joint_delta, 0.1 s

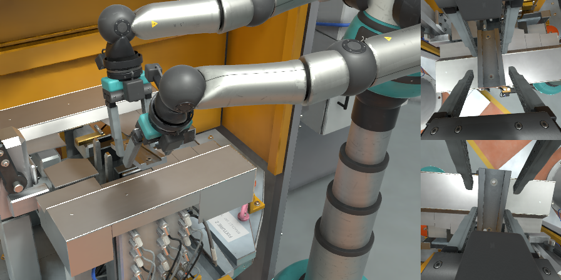R joints 88 -19 87 29 108 92 80, 575 -73 203, 0 25 -97, 100 1 1, 52. L joints 86 3 -81 25 -70 79 -71, 574 -19 215, 1 -51 -86, -100 -1 0, 69. Torso joints 380. Camera 926 715 811, -45 -69 -57, -85 52 5

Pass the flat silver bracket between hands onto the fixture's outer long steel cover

R501499500502500501499490 L501495500492500501497460
